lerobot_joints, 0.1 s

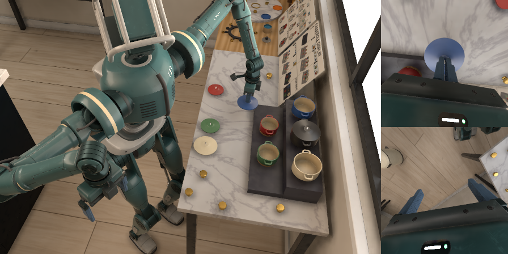R joints 47 92 -14 126 -68 115 -140, 275 -381 380, 0 0 -100, 0 100 0, 110. L joints -1 117 -51 121 92 -34 39, 229 484 101, 0 0 -100, -38 92 0, 5. Torso joints 458. Base. Camera 737 -598 1216, -41 52 -75, 78 63 1
{"right_j1.pos": 47.4, "right_j2.pos": 92.2, "right_j3.pos": -14.1, "right_j4.pos": 126.0, "right_j5.pos": -67.6, "right_j6.pos": 115.4, "right_j7.pos": -140.0, "right_grip.pos": 100, "left_j1.pos": -0.8, "left_j2.pos": 116.9, "left_j3.pos": -51.0, "left_j4.pos": 121.0, "left_j5.pos": 92.4, "left_j6.pos": -33.5, "left_j7.pos": 39.5, "left_grip.pos": 4, "t1.pos": 457.7, "forward.pos": 0.0, "left.pos": 0.0, "turn_left.pos": 0.0}

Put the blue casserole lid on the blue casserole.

{"right_j1.pos": 47.4, "right_j2.pos": 92.4, "right_j3.pos": -14.2, "right_j4.pos": 126.0, "right_j5.pos": -67.5, "right_j6.pos": 115.2, "right_j7.pos": -140.2, "right_grip.pos": 100, "left_j1.pos": 1.0, "left_j2.pos": 117.3, "left_j3.pos": -47.8, "left_j4.pos": 118.6, "left_j5.pos": 98.5, "left_j6.pos": -38.2, "left_j7.pos": 35.6, "left_grip.pos": 0, "t1.pos": 457.8, "forward.pos": -0.1, "left.pos": -0.2, "turn_left.pos": 0.0}
